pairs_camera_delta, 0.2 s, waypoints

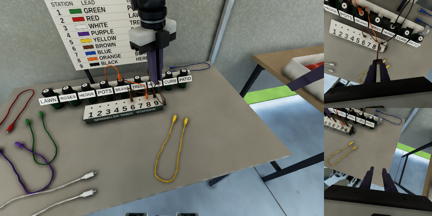R 368 -67 352, -15 37 92, 90 -33 28, 32. L -20 -106 464, 2 64 77, 73 -53 43, 11. Base. Head 0 50. Camera 494, 0 -64 -76

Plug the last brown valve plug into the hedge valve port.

R: position x=+0 y=+0 z=+0 rotation rx=+0.0 ry=+0.1 rz=+0.0 | L: position x=-64 y=-6 z=+1 rotation rx=+7.0 ry=+1.5 rz=+11.1 grip=-11 | head pan=+0.1 tilt=-0.1
